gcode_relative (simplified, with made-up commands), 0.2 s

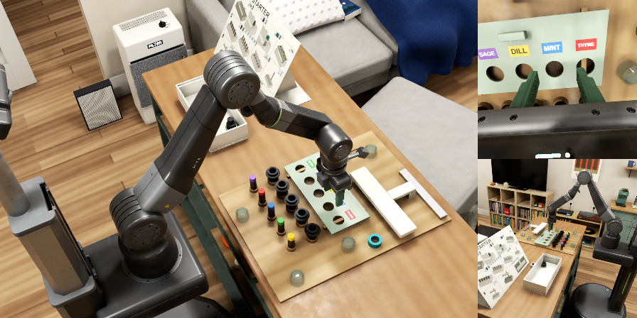R 598 -60 85, 4 1 -100, -1 -100 -1, 52. Base. Camera 7 -916 1432, 23 62 -75, 90 -43 -8

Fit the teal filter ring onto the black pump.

G91 G1 X12.2 Y-48.2 Z-3.8 A0.0 B0.5 C-0.4 S52.4
